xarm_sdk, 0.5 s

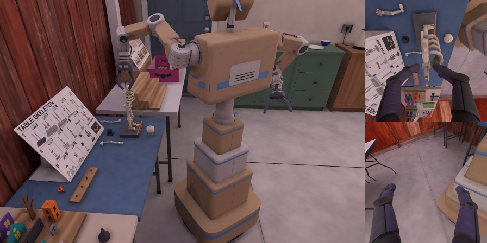R -112 -325 163, -65 56 -51, 74 62 -26, 126, tips 0 -74 146, 0 74 147. L 382 446 306, -23 15 -96, -53 -85 0, 26, tips 0 22 146, 0 -21 146. Base. Camera -928 819 881, 74 -43 -53, -51 -86 -1
right.set_servo_cartesian([-112.3, -325.2, 162.8, -153.0, -55.2, 107.3])
right.set_gripper_position(850)
right.move_thumb(0.0, -74.4, 146.1)
right.move_index(0.0, 73.7, 146.7)
left.set_servo_cartesian([381.6, 446.1, 306.5, 180.0, 16.1, -32.3])
left.set_gripper_position(173)
left.move_thumb(0.0, 21.6, 146.1)
left.move_index(0.0, -20.7, 146.4)
base.move(0.0, 0.0, 0.0)

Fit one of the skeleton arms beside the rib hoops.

right.set_servo_cartesian([-112.2, -325.3, 162.8, -153.0, -55.2, 107.3])
right.move_index(0.0, 73.6, 146.8)
left.set_servo_cartesian([343.4, 469.6, 353.3, 180.3, 12.5, -14.2])
left.set_gripper_position(177)
left.move_thumb(0.0, 21.7, 146.0)
left.move_index(0.0, -20.8, 146.3)
